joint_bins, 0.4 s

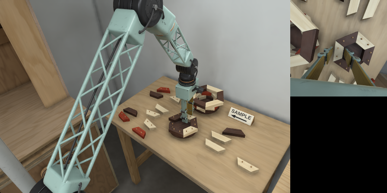R joints -7 44 102 -1 34 88, 807 94 59, 0 -1 -100, -99 -16 0, 53. Torso joints 155. Base. Camera 44 -459 927, 52 62 -60, 70 -71 -13

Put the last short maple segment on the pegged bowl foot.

128 121 125 128 138 128 77 128 128 128 128
